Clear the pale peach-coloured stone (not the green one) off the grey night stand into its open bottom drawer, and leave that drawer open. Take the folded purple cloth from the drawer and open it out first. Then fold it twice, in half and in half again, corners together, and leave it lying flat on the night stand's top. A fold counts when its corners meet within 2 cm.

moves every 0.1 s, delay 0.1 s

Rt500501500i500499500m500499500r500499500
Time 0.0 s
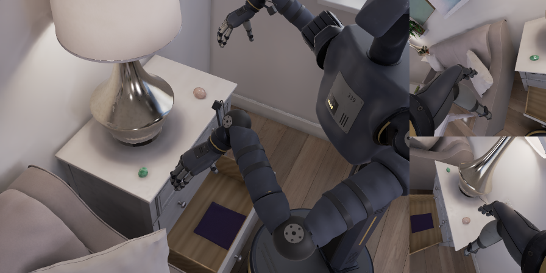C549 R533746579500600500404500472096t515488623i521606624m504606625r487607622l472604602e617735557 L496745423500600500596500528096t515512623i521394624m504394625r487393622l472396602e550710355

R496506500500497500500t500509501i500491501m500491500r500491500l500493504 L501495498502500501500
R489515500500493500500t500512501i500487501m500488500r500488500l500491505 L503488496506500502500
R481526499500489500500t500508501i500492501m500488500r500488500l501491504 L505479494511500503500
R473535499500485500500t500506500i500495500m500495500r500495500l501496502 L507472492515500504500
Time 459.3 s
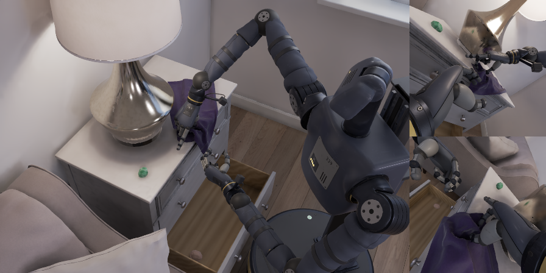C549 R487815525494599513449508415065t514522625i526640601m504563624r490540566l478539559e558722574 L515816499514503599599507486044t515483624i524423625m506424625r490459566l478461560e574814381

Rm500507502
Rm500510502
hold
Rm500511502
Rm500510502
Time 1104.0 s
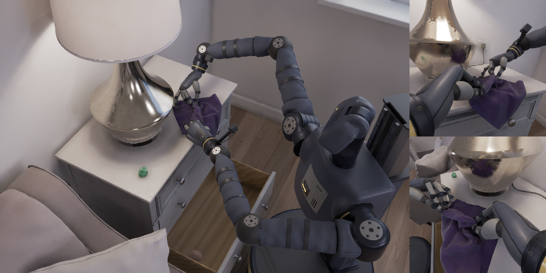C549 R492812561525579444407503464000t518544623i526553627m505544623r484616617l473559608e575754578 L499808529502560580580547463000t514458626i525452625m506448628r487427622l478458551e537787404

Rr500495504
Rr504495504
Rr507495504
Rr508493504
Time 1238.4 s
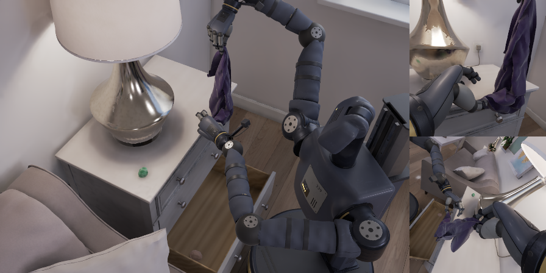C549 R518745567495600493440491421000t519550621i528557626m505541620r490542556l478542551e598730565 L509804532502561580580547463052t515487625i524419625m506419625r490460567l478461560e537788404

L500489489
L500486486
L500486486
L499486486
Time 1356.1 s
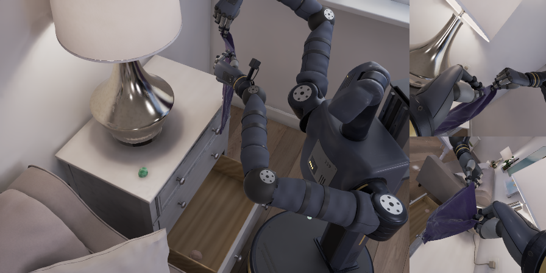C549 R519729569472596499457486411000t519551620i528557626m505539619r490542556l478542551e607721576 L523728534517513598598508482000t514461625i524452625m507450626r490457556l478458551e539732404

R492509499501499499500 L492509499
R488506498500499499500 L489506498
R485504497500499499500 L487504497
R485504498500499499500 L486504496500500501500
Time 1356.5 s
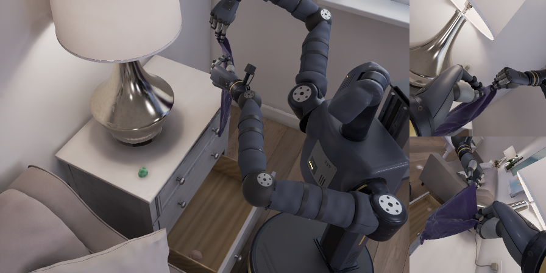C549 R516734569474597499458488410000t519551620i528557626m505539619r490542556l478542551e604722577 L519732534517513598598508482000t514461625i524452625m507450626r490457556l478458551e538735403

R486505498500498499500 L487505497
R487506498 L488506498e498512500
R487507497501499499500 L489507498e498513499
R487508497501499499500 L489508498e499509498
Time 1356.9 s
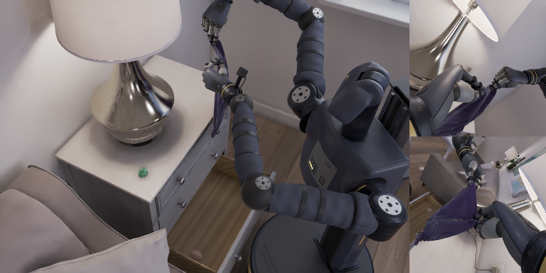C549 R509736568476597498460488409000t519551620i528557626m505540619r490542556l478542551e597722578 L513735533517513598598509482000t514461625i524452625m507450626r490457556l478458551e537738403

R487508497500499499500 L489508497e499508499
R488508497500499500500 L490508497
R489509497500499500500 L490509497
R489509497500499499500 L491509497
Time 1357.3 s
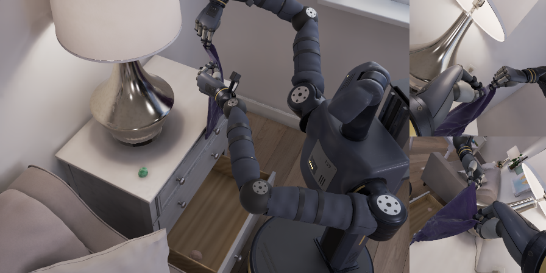C549 R503740567477597498462490408000t519551620i528557626m505540619r490542556l478542551e592722578 L508738532517513598598509482000t514461625i524452625m507450626r490457556l478458551e537742402

R489509497500499499500e487508503 L491509496
R489510497500499499500e488507502 L491510496
R490510497500499499500 L491510497500499500500
R491510496500499499500 L491509497e499514500
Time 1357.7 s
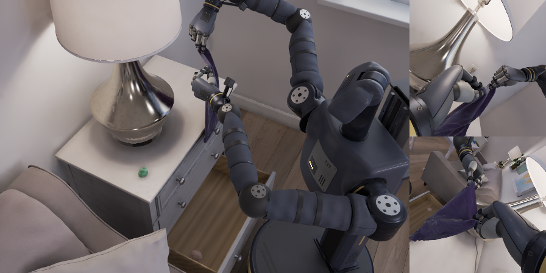C549 R498744565479598498463490408000t519551620i528557626m505540619r490542556l478542551e587725579 L504743531517513598598509482000t514461625i524452625m507450626r490457556l478458551e537746402

R491510496499499499500 L492509496e500515498
R491509497 L493509497
R493508498500499500500 L494507498500499500500
R496506499 L497505498
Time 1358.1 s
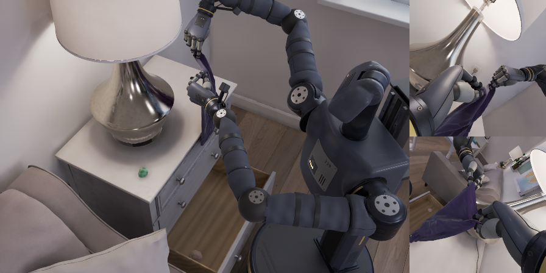C549 R494748564480598497464490407000t519551620i528557626m505540619r490542556l478542551e583726580 L500747529516513598598509482000t514461625i524452625m507450626r490457556l478458551e537751402

R498503499 L499502498
L499501499
hold
R500500500
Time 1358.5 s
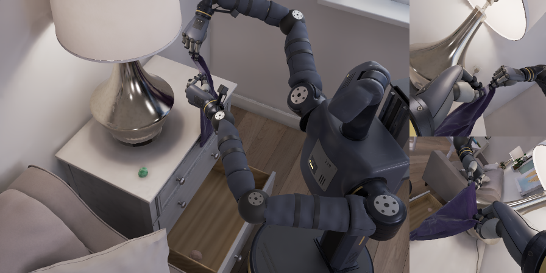C549 R493750563480598497465490407000t519551620i528557626m505540619r490542556l478542551e582727580 L499748529515513598598509483000t514461625i524452625m507450626r490457556l478458551e537752401

hold
hold
hold
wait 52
R501498500 L501497500
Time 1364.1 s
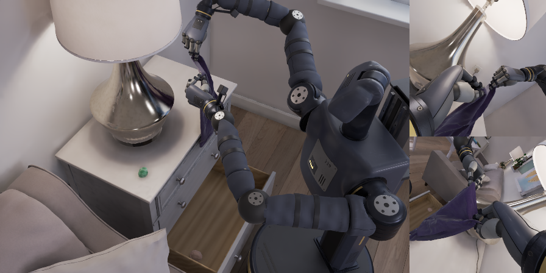C549 R493750563480598497465490407000t519551620i528557626m505540619r490542556l478542551e582727580 L499748529516513598598509483000t514461625i524452625m507450626r490457556l478458551e537752402

R501495500499500500500 L501495500
R501490500498500501500 L502491500
R501486500498500502500 L503486500
R502482501497501502500 L504482501500500499500
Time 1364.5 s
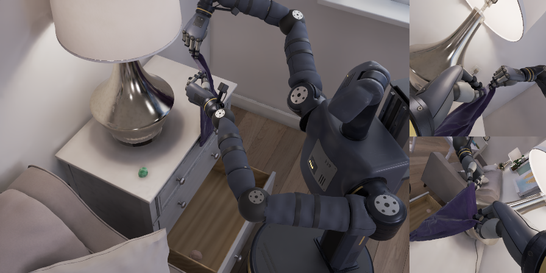C549 R493747564479598495465488407000t519551620i528557626m505540619r490542556l478542551e582727580 L500745529516513598598509483000t514461625i524452625m507450626r490457556l478458551e537751402

R502479501497501502500e497503500 L504480501
R501478501497501503500e497502500 L503478501
R500479501496501503500 L502477500
R501477501495501503500 L501476500e503475501
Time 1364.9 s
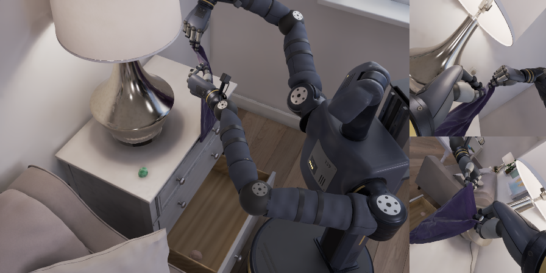C549 R493738564475596491464482408000t519551620i528557626m505540619r490542556l478542551e581727580 L501736530516513598598508483000t514461625i524452625m507450626r490457556l478458551e537742402

R501476501494501504500 L500475499e504473502
R500474501493501505500 L501474499e506471500
R500474500492501505500 L501473499500499500500
R499478500492501504500 L500476499
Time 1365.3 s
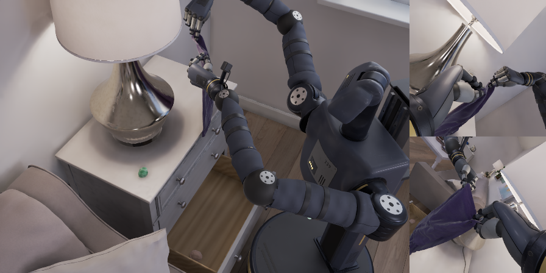C549 R493727564469593482465471411000t519551620i528557626m505539619r490542556l478542551e580727580 L501725530516513598598508483000t514461625i524452625m507450626r490457556l478458551e539731402

R498483500492500504500 L499482499500499500500
R494491500491500502500 L496490498501499500500
R490499499489499500500 L491498497
R483503496488499499500 L483502495502499500500
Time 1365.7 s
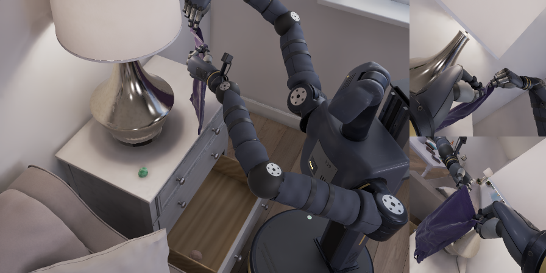C549 R492721564465588469466457416000t519551620i528557626m505539619r490542556l478542551e577728580 L500719529514513598599508485000t514461625i524452625m507450626r490457556l478458551e541723403

R477505494489499499500 L477504492502499500500
R477506493490499498500 L476504491502499499500
R480506494491499496500 L478504492502499499500
R485505496492499496500 L483504494502500500500
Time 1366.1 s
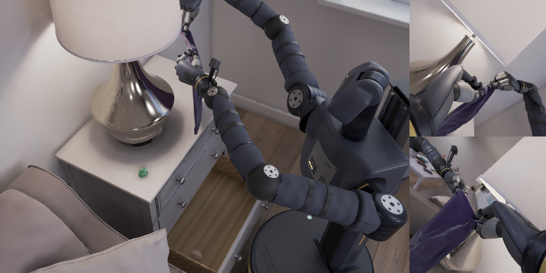C549 R482723561468583454466445424000t519551620i528557626m505539619r490542556l478542551e569731579 L490720526513510599599508487000t514461625i524452625m507450626r490457556l478458551e540726403

R488505496494499496500 L487504495
R492503497497499497500 L491503496
R495501498498500498500 L495501497
L498500498
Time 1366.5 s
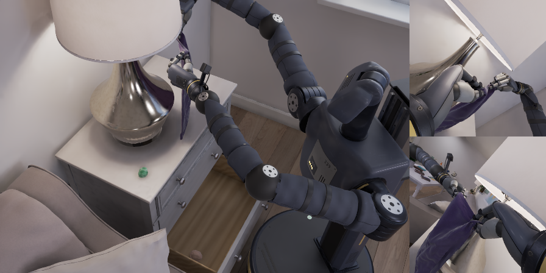C549 R478725559474581448464441427000t519551620i528557626m505539619r490542556l478542551e564729577 L485722525513509599599508486000t514461625i524452625m507450626r490457556l478458551e540727404

hold
hold
hold
hold
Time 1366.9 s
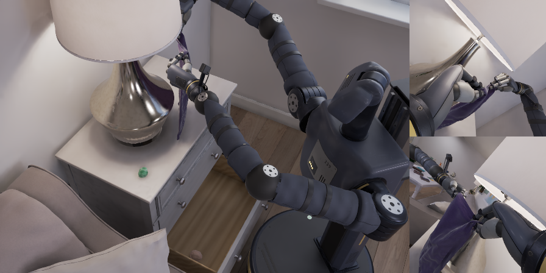C549 R478725559474581447464441428000t519551620i528557626m505539619r490542556l478542551e563729577 L485722524513509599599508487000t514461625i524452625m507450626r490457556l478458551e540727404

hold
hold
hold
hold
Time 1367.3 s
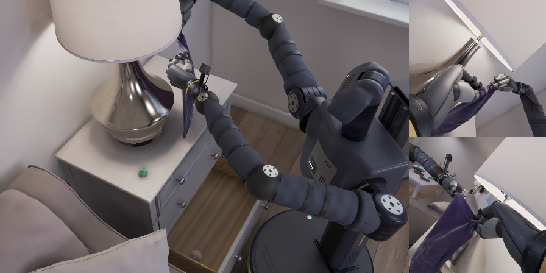C549 R478725559474581447464441428000t519551620i528557626m505539619r490542556l478542551e563729577 L485722524513509599599508487000t514461625i524452625m507450626r490457556l478458551e540727404

hold
hold
hold
hold
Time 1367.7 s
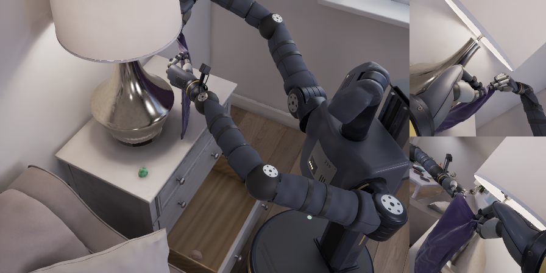C549 R478725559474581447464441428000t519551620i528557626m505539619r490542556l478542551e563729577 L485722524513509599599508487000t514461625i524452625m507450626r490457556l478458551e540727404

hold
hold
hold
hold
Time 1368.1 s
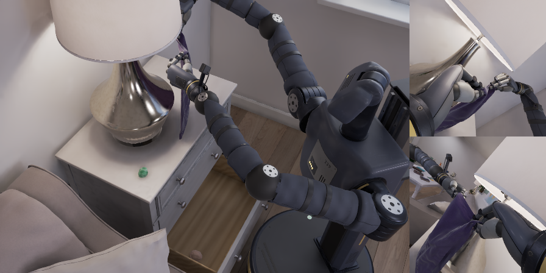C549 R478725559474581447464441428000t519551620i528557626m505539619r490542556l478542551e563729577 L485722524513509599599508487000t514461625i524452625m507450626r490457556l478458551e540727404

hold
hold
hold
hold
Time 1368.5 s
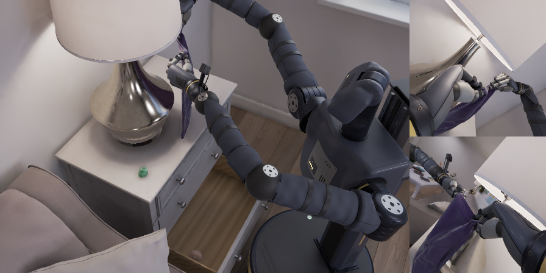C549 R478725559474581447464441428000t519551620i528557626m505539619r490542556l478542551e563729577 L485722524513509599599508487000t514461625i524452625m507450626r490457556l478458551e540727404

hold
hold
hold
hold
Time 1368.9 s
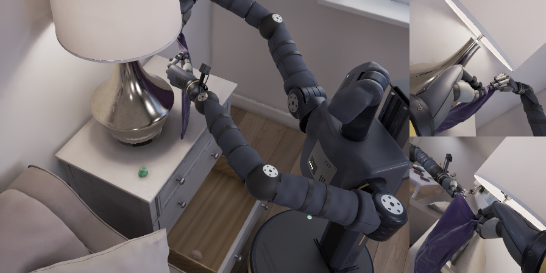C549 R478725559474581447464441428000t519551620i528557626m505539619r490542556l478542551e563729577 L485722524513509599599508487000t514461625i524452625m507450626r490457556l478458551e540727404

hold
hold
hold
hold
hold
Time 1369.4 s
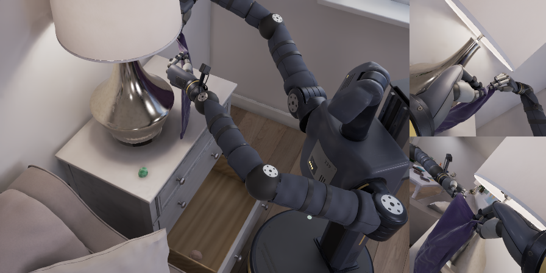C549 R478725559474581447464441428000t519551620i528557626m505539619r490542556l478542551e563729577 L485722524513509599599508487000t514461625i524452625m507450626r490457556l478458551e540727404

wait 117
R500501499502500500500 L500501499
R501503499504500500500 L501503499
R501505500507500499500 L502507500
R501507500509500498500 L502510501
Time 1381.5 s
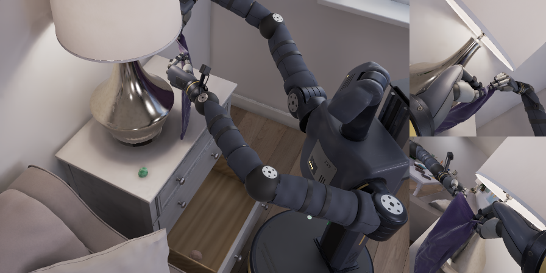C549 R478726559474583451463444425000t519551620i528557626m505539619r490542556l478542551e564728577 L485723524513509599599508487000t514461625i524452625m507450626r490457556l478458551e540728403

R503509499512500498500 L505512501499500501500
R505510500513500499500 L508513502
R508510501513501499500 L510513503499501500500
R509511501512501498500 L513513504498501500500
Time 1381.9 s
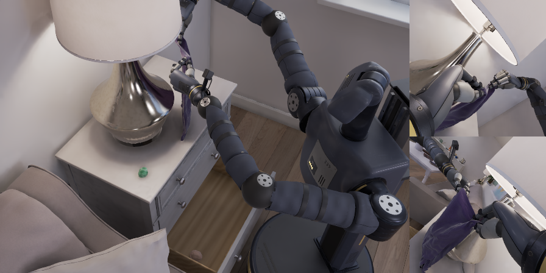C549 R479731560476591467462459417000t519551620i528557626m505539619r490542556l478542551e565725576 L487729525513510599599508486000t514461625i524452625m507450626r490457556l478458551e538734402

R511510502511499498500e508503503 L514512505
R512510503510499498500e508503503 L514511505499501500500
R512510503509499498500e511500502 L514511505
R513510503509498499500 L515510504499500501500
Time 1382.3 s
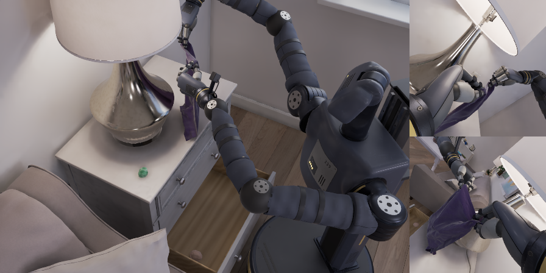C549 R484736561479596482461475411000t519551620i528557626m505540619r490542556l478542551e570726578 L493734527514512598599508485000t514461625i524452625m507450626r490457556l478458551e537740402

R514510503507498499500 L515511504499500501500
R514511503505498499500 L514512504499501500500
R513512504504498499500 L513512505499501500500
R513512504504498499500 L513512505499501500500
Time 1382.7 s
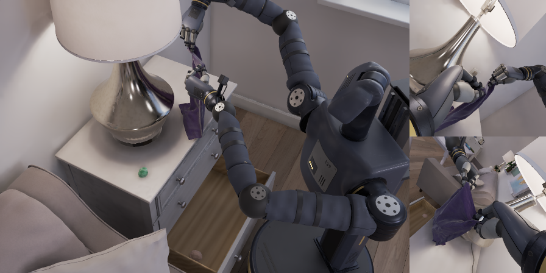C549 R490740563480598491464484408000t518551620i528557626m505540619r490542556l478542551e575726579 L500739529514513598598508484000t514461625i524452625m507450626r490457556l478458551e537746402

R513512504504498500500 L514512504
R513512503503498500500 L514513504499501500500
R513512503503498499500 L513513504
R513513504503498499500 L512513504499501501500
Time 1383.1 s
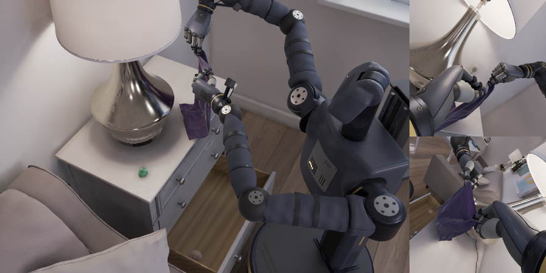C549 R496746565481598495467489406000t518551620i528557626m505540619r490542556l478542551e582726580 L506745532516515598598508483000t514461625i524452625m507450626r490457556l478458551e537752403

R513513504503498500500 L512513503
R513513503503498500500 L512513503499501500500
R513512503503499500500 L512512503e501508501
R513513503502498500500 L512512503500501500500
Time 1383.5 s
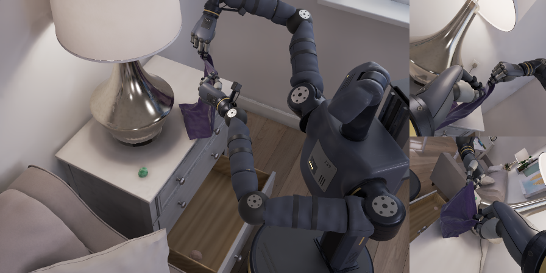C549 R502752567481598499469493405000t518551620i528557626m505540619r490542556l478542551e588725580 L511751533517516597598509482000t514461625i524452625m507450626r490457556l478458551e537758404

R513513503502498500500 L512512503
R513513503501498501500 L511512502500501501500e501507502
R513512502501498501500 L511512501e501506500
R513512502501498501500 L511511501500501500500e501506500
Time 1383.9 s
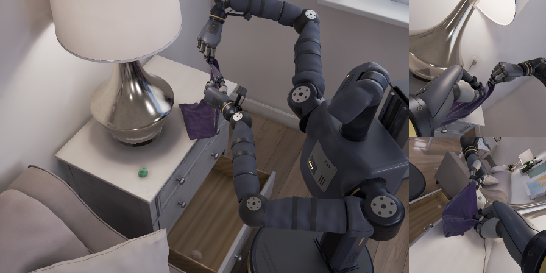C549 R507758568480598501472495404000t518551620i528557626m505540619r490542556l478542551e595725579 L516756534518516597598509481000t514461625i524452625m507450626r490457556l478458551e538762405

R513513501501498501500 L511511501500501500500e501504500
R513513501501498500500 L510511501e501505500
R512511501500498500500 L509510500e501506499
R510508501 L507508500500501500500e501506499
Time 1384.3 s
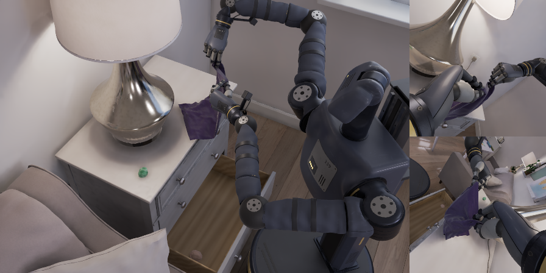C549 R513764569480598502475496403000t518551620i528557626m505540619r490542556l478542551e601726578 L521762535518516597597510480000t514461625i524452625m507450626r490457556l478458551e539765405

R506506500501499500500 L504504500e501504499
R504504500 L503503499e500500499
Le499497499
hold
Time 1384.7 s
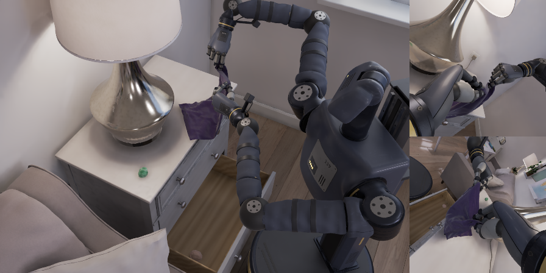C549 R516766569479598502476497403000t518551620i528557626m505540619r490542556l478542551e604726578 L522764535519516597597509479000t514460625i524452625m507450626r490457556l478458551e539766404

hold
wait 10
R500499500
Re500505500 Le499501500
L500499500
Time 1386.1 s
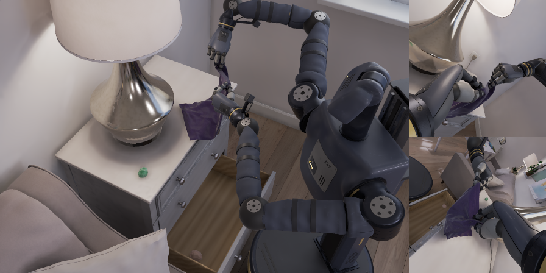C549 R516766569479598502476497403000t518551620i528557626m505540619r490542556l478542551e604726578 L522764535519516597597509479000t514460625i524452625m507450626r490457556l478458551e539766404

Re499509500 Le498501500
R500499500e499511500 Le498501500
Re498513500 L501499499e498502499
Re498512499 Le498501500
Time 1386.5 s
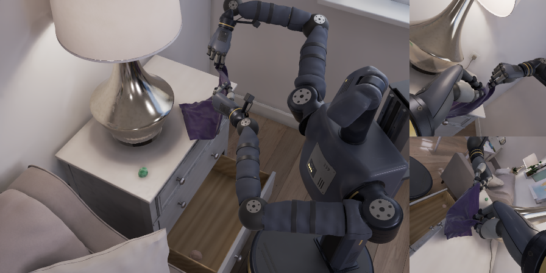C549 R516766569479598502476497403000t518551620i528557626m505540619r490542556l478542551e603730578 L522764535519517597597509479000t514460625i524452625m507450626r490457556l478458551e538767404

Re497514499 Le498501500
Re497515499 Le498501500
Re496516499 Le499502500
Re496516499 Le499502500
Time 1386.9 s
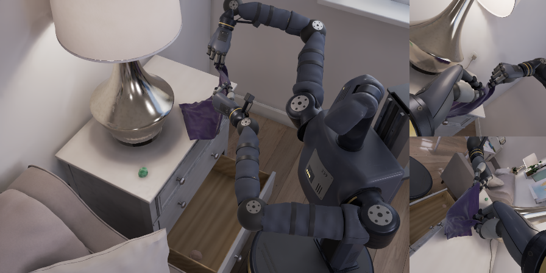C549 R516766569479598502476497403000t518551620i528557626m505540619r490542556l478542551e602736578 L522764535519517597597509479000t514460625i524452625m507450626r490457556l478458551e537767404

Re495515499 Le500502500
Re495515499 Le500502500
Re495515499 Le501501500
Re495514499 Le501501500
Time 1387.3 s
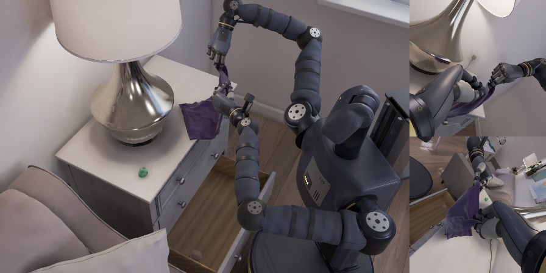C549 R516766569479598502476497403000t518551620i528557626m505540619r490542556l478542551e600743577 L523764535519516597597509479000t514460625i524452625m507450626r490457556l478458551e537768405

Re495513499 Le501502500
Re495512498 Le502502500
Re496510498 L500500499e502502500
R500500500e497508498 Le502502500
